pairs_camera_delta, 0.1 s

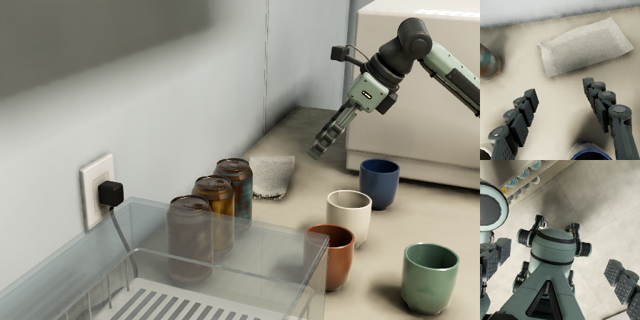R 703 -120 1045, -1 93 37, 92 -14 37, 116. L 149 -34 1087, -54 67 51, 32 -40 86, 63. Camera 491, 1 -93 -37

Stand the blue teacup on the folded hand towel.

R: position x=+1 y=+0 z=+0 rotation rx=+0.0 ry=+0.0 rz=+0.1 | L: position x=+53 y=+0 z=-12 rotation rx=-1.2 ry=+2.7 rz=+1.3 grip=+25
